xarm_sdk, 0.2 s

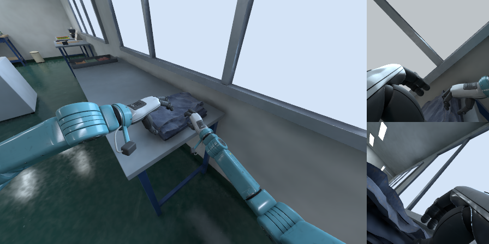R 693 -23 83, 78 38 -50, 45 22 87, 29, tips 15 25 125, 21 69 125, 4 69 126. L 518 71 223, 44 -31 -85, -69 48 -53, 83, tips 15 3 124, 21 -96 126, 4 -96 125. Base. Head 0 40. Camera 188 0 489, 77 0 -64, 0 -100 0
right.set_servo_cartesian([692.6, -23.5, 83.1, 120.0, 0.1, 115.8])
right.set_gripper_position(259)
right.move_thumb(15.0, 24.6, 124.6)
right.move_index(21.1, 68.9, 125.4)
right.move_middle(4.0, 68.8, 125.6)
left.set_servo_cartesian([518.0, 71.4, 223.2, -147.7, 0.0, -124.9])
left.set_gripper_position(739)
left.move_thumb(15.0, 2.7, 124.4)
left.move_index(21.3, -95.8, 125.6)
left.move_middle(3.9, -95.7, 125.2)
base.move(0.0, 0.0, 0.0)
head.move(0.0, 40.0)

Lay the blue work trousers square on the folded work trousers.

right.set_servo_cartesian([691.6, -42.8, 88.1, 122.2, 0.1, 117.1])
right.set_gripper_position(328)
right.move_thumb(15.0, 21.1, 124.6)
right.move_index(21.1, 72.4, 125.4)
right.move_middle(4.0, 72.3, 125.6)
left.move_thumb(15.1, 2.7, 124.3)
left.move_index(21.3, -96.1, 125.5)
left.move_middle(4.0, -95.9, 125.2)
base.move(0.1, 0.0, 0.0)
